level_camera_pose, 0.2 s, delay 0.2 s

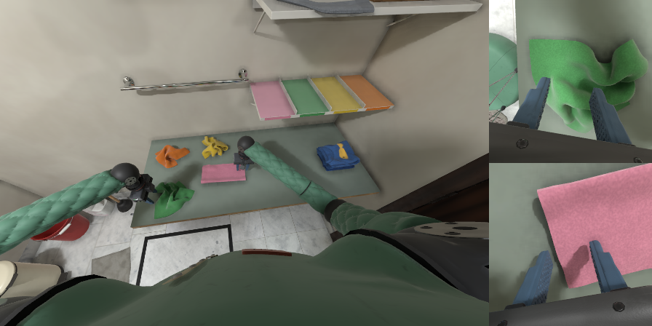R -10 809 533, -10 99 -1, -99 -10 -10, 44. L -435 726 317, 2 100 2, -5 -2 100, 46. Base. Head -9 54. Camera 1603, 0 82 58, 100 0 0
R497702383490599499401490490044 L391682329502600502495498600046 B500500500 E500500

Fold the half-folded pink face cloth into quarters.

R497705384 L391686321503600504522495597046 E500499
